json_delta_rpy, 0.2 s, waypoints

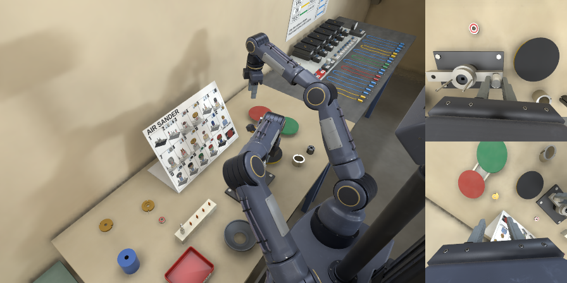R 597 -377 241, 0 0 -100, -72 70 0, 48. L 403 -194 81, 4 0 -100, -9 -100 0, 25. Base. Camera 89 508 969, 44 -54 -72, -77 -63 -1

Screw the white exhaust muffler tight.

{"right": {"position": {"x": 0.3, "y": -0.2, "z": -0.4}, "grip": 0.44}, "left": {"position": {"x": 0.4, "y": 0.4, "z": -0.9}, "rotation": {"roll": 0.5, "pitch": 0.3, "yaw": -12.0}, "grip": 0.12}, "base": {"forward": 0.2, "left": 0.4, "turn_left": 0.0}}
